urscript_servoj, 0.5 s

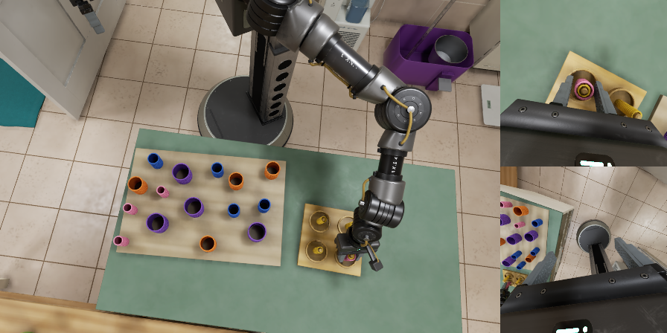R joints 135 -9 -108 86 -67 46 -172, 453 60 428, 0 0 -100, 0 -100 0, 110. L joints 104 124 -125 72 -44 -8 -70, 51 865 55, 13 36 -92, 94 -34 0, 39. Torso joints 875. Camera 363 748 1101, -14 -25 -96, -91 41 3
servoj([2.3478, -0.1595, -1.8843, 1.4998, -1.1663, 0.7948, -3.0105]) # right
rq_move(0) # right
servoj([1.8136, 2.1586, -2.1885, 1.2595, -0.7672, -0.1451, -1.2283]) # left
rq_move(164) # left
set_torso([0.875])

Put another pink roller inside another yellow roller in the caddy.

servoj([1.6589, 2.1794, -1.9831, 1.3714, -0.8669, -0.1451, -1.1679]) # left
rq_move(153) # left
